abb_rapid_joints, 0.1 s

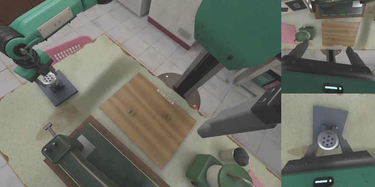R joints 80 31 -78 52 -102 89 -95, 778 -339 99, 0 -2 -100, -91 -42 1, 58. L joints 126 30 -96 75 118 -110 49, 609 186 508, 0 0 -100, 0 -100 0, 110. Torso joints 618. Camera 692 87 637, -33 -24 -91, -78 61 12
T_ROB_R: MoveAbsJ [79.7,31.4,-78.4,51.9,-101.8,89.4,-95.3], vmax, fine, tool0;
T_ROB_R: g_MoveTo 57.9;
T_ROB_L: MoveAbsJ [126.1,30.1,-95.6,75.4,117.6,-109.6,48.6], vmax, fine, tool0;
T_ROB_L: g_MoveTo 110.0;
Set_torso [618.5];

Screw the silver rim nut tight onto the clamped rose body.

T_ROB_R: MoveAbsJ [78.6,31.7,-75.8,52.7,-103.5,89.9,-68.2], vmax, fine, tool0;
T_ROB_R: g_MoveTo 47.9;
T_ROB_L: MoveAbsJ [126.2,30.1,-95.6,75.4,117.6,-109.6,48.6], vmax, fine, tool0;
